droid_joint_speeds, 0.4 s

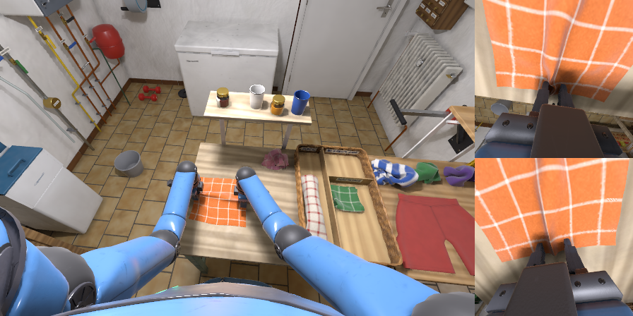R joints -28 26 49 0 -75 -62, 508 17 13, 0 1 -100, 100 0 0, 40. L joints 4 15 66 0 -81 -94, 513 247 13, 0 0 -100, -100 0 0, 22. Torso joints 801. Base. Head 6 54. Camera 100 7 918, 58 6 -81, 10 -99 0

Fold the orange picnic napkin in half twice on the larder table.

[-0.01, 0.01, -0.01, -0.01, 0.00, 0.01, 0.73, 0.00, -0.01, 0.00, 0.00, 0.03, 0.00, 0.90, 0.000, 0.000, 0.000, 0.000, 0.00, 0.00]
